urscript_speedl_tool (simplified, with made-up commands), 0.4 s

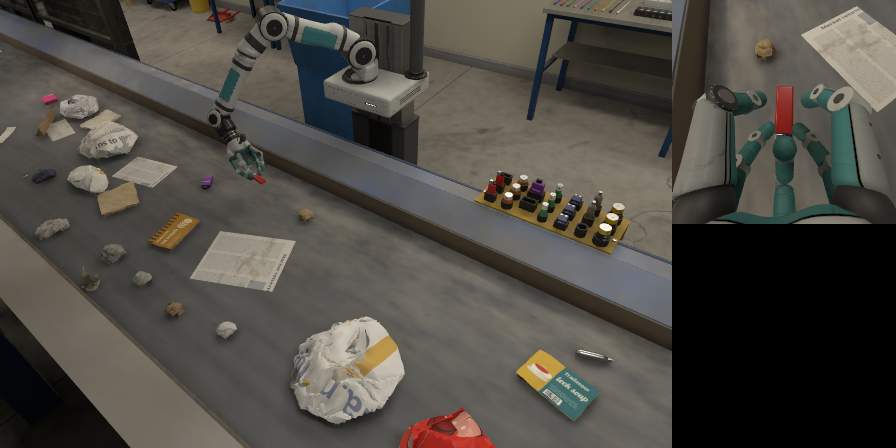R -406 1073 1526, 48 67 -57, -80 60 3, 40, tips 0 -45 147, 42 -14 146, 11 15 150, 13 -17 93, -17 -7 150. Base. Camera 1189, -6 66 75, 100 8 0

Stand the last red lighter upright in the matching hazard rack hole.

speedl(in_tool([0.007, -0.258, 0.151, -0.06, -0.52, -0.41]), a=5)
rq_move(215)
set_thumb([0.000, 0.000, 0.000])
set_index([0.000, 0.000, 0.000])
set_middle([0.000, 0.000, 0.000])
set_ring([0.000, 0.000, 0.000])
set_little([0.000, 0.000, 0.000])
set_base([0.000, 0.000, 0.000])
